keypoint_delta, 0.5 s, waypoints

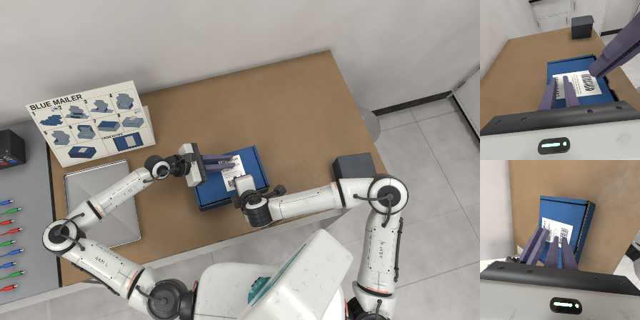R 1 1063 337, -21 81 55, 25 59 -77, 8. L -27 1084 420, 79 54 28, 31 4 -95, 18. Base. Camera 1181, 1 93 37, 100 -1 0

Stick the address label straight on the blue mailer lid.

R489524532500498504503504497 L500507500497505498498505498
